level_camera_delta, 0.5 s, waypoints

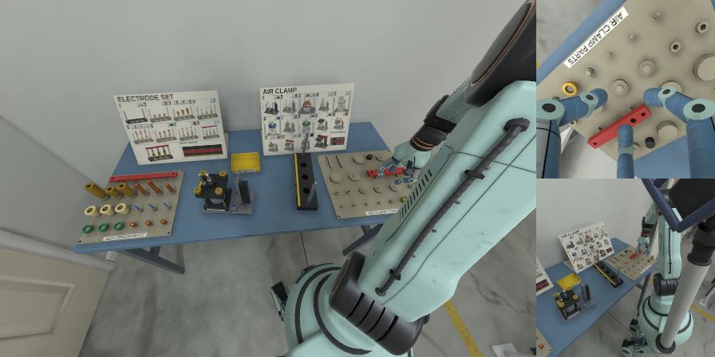R 444 517 387, -1 100 1, -46 -1 89, 44, tips 0 -30 147, 26 15 147, -26 15 146. Base. Head -24 54. Camera 1520, 0 81 58, 100 0 0

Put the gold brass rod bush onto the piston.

R605545465500500499501t500500500i500500500m500500500 B500500500
